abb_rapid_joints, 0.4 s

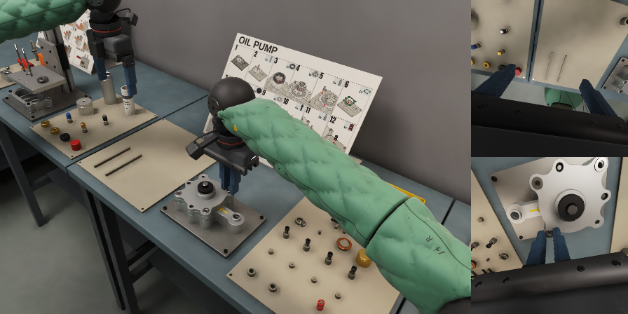R joints 91 31 -85 109 -88 95 -102, 703 -5 857, 0 0 -100, 0 100 0, 14. L joints 97 62 -77 110 99 -106 50, 699 361 982, -1 0 -100, 0 -100 0, 110. Torso joints 461. Base. Camera 252 -380 1388, 62 50 -61, 64 -77 3
T_ROB_R: MoveAbsJ [91.1,30.7,-84.5,108.6,-87.8,95.0,-102.1], vmax, fine, tool0;
T_ROB_R: g_MoveTo 13.7;
T_ROB_L: MoveAbsJ [96.8,61.7,-77.4,110.3,99.4,-106.4,50.4], vmax, fine, tool0;
T_ROB_L: g_MoveTo 109.9;
Set_torso [461.0];
Set_base [0.0,0.0,0.0];

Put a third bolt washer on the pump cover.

T_ROB_R: MoveAbsJ [90.9,30.7,-84.7,108.6,-88.1,94.9,-102.1], vmax, fine, tool0;
T_ROB_R: g_MoveTo 12.5;
